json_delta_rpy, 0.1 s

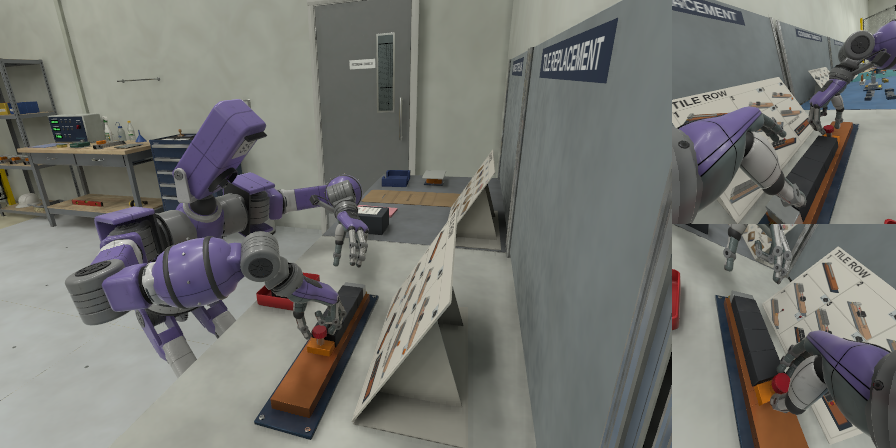R 597 -58 82, 0 -1 -100, 42 91 -1, 33, tips 15 23 124, 24 70 126, 6 71 126, -10 40 66. L 514 136 137, 20 -50 -85, -88 29 -38, 86, tips 15 4 124, 24 -97 126, 7 -97 125, -10 -40 66. Base. Camera 1081 -536 561, -62 70 -35, 76 65 -5

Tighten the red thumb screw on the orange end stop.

{"right": {"position": {"x": 0.4, "y": -0.4, "z": 0.0}, "rotation": {"roll": 0.1, "pitch": 0.0, "yaw": 11.2}, "grip": 0.32, "thumb": {"thumb_x": -0.2, "thumb_y": 0.9, "thumb_z": 0.0}, "index": {"index_x": 0.0, "index_y": -3.0, "index_z": 0.0}, "middle": {"middle_x": 0.0, "middle_y": -2.7, "middle_z": 0.0}}}
